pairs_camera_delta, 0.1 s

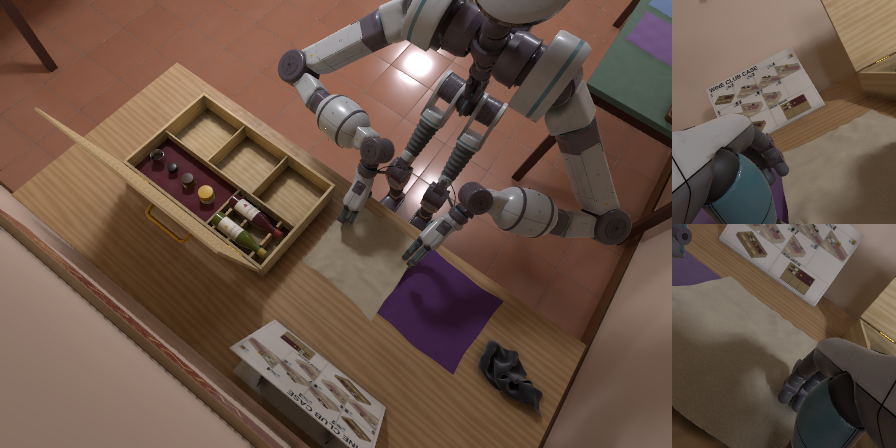R 63 -39 1507, -8 41 91, -56 74 -38, 54, tips 21 19 153, 30 93 155, 6 93 155. L 249 85 1395, -37 51 78, 56 -55 62, 60, tips 21 -18 153, 30 -99 154, 6 -98 154. Base. Camera 2197, 8 -40 -91

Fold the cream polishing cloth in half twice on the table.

R: position x=-1 y=+1 z=+2 rotation rx=-0.2 ry=-0.2 rz=+0.1 grip=-9 thumb thumb_x=+0 thumb_y=+4 thumb_z=+0 index index_x=+0 index_y=-6 index_z=+0 middle middle_x=+0 middle_y=-5 middle_z=+0 | L: position x=+0 y=+1 z=+0 thumb thumb_x=+0 thumb_y=+0 thumb_z=+0 index index_x=+0 index_y=+0 index_z=+0 middle middle_x=+0 middle_y=+0 middle_z=+0 | base forward=+0 left=+0 turn_left=+0.0
